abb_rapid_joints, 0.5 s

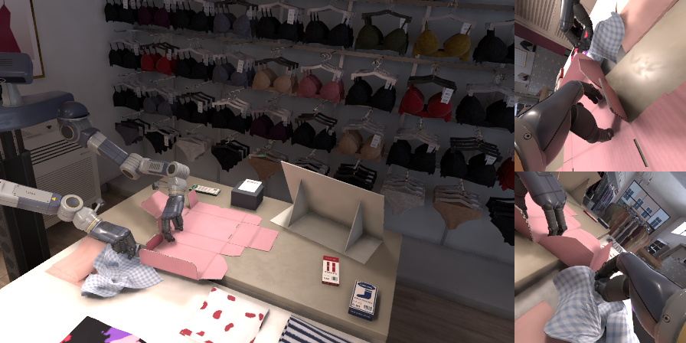R joints 28 97 -116 80 38 -28 79, 671 -89 40, 33 10 -94, 90 28 34, 0, tips 18 46 121, 23 55 125, 6 55 125, -10 43 55, -22 42 50. L joints 13 66 -33 41 64 -73 -79, 699 119 18, 32 2 -95, -19 98 -5, 64, tips 15 -7 124, 22 -88 125, 6 -85 125, -10 -41 63, -22 -39 57. Torso joints 517. Base. Camera 1460 -783 820, -40 82 -41, 88 46 7
T_ROB_R: MoveAbsJ [28.4,96.8,-115.8,79.5,38.1,-27.8,78.6], vmax, fine, tool0;
T_ROB_R: g_MoveTo 0.0;
T_ROB_R: Set_thumb [18.2,46.3,121.0];
T_ROB_R: Set_index [23.1,55.1,124.7];
T_ROB_R: Set_middle [5.7,55.3,124.8];
T_ROB_R: Set_ring [-9.9,43.4,55.4];
T_ROB_R: Set_little [-21.7,42.2,50.2];
T_ROB_L: MoveAbsJ [13.2,66.1,-33.3,40.6,63.7,-72.6,-78.7], vmax, fine, tool0;
T_ROB_L: g_MoveTo 64.3;
T_ROB_L: Set_thumb [15.2,-7.0,124.1];
T_ROB_L: Set_index [22.4,-87.7,125.2];
T_ROB_L: Set_middle [6.2,-85.0,125.2];
T_ROB_L: Set_ring [-9.6,-40.8,62.7];
T_ROB_L: Set_little [-21.6,-39.5,56.8];
Set_torso [516.6];
Set_base [0.0,0.0,0.0];

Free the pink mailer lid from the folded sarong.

T_ROB_R: MoveAbsJ [31.5,97.3,-117.7,79.1,38.2,-23.7,77.9], vmax, fine, tool0;
T_ROB_R: Set_thumb [16.6,50.4,119.5];
T_ROB_R: Set_index [21.9,49.7,122.6];
T_ROB_R: Set_middle [5.6,49.6,121.8];
T_ROB_R: Set_ring [-9.7,42.8,55.7];
T_ROB_R: Set_little [-22.0,42.1,50.0];
T_ROB_L: MoveAbsJ [12.9,65.8,-33.3,39.0,63.8,-71.9,-80.1], vmax, fine, tool0;
T_ROB_L: g_MoveTo 64.0;
T_ROB_L: Set_thumb [15.1,-7.7,124.6];
T_ROB_L: Set_index [23.4,-86.9,125.1];
T_ROB_L: Set_middle [6.2,-85.2,125.3];
T_ROB_L: Set_ring [-10.0,-40.7,62.1];
T_ROB_L: Set_little [-21.2,-40.3,56.0];
Set_base [-0.1,0.0,0.0];
